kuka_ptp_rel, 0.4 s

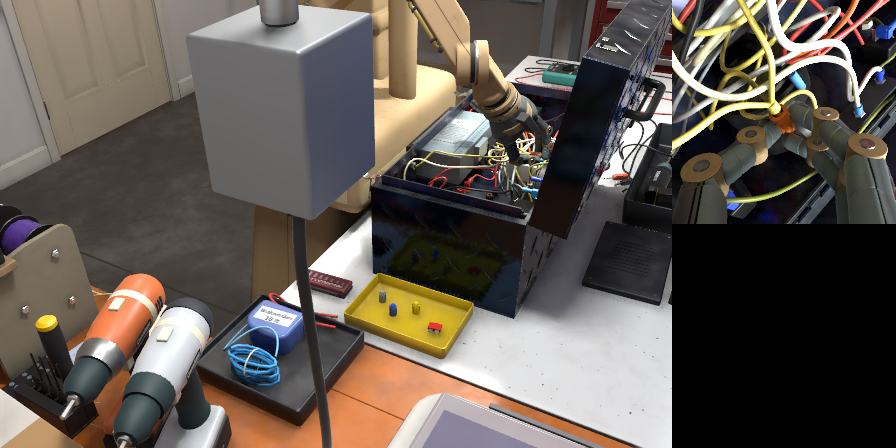R joints -78 47 91 46 48 -132, 17 429 145, -50 36 -79, -73 33 60, 1, tips 0 -8 122, 10 9 124, -10 5 123. Torso joints 445. Camera 991 669 647, -70 -46 -54, -52 85 -5

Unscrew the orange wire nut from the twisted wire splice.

PTP_REL {A1 6.78, A2 9.70, A3 -7.68, A4 3.22, A5 18.56, A6 -12.74}
GRIP(0.3)
SET_index({index_x 0.0, index_y -1.5, index_z -0.2})
SET_middle({middle_x 0.0, middle_y 1.3, middle_z 0.2})
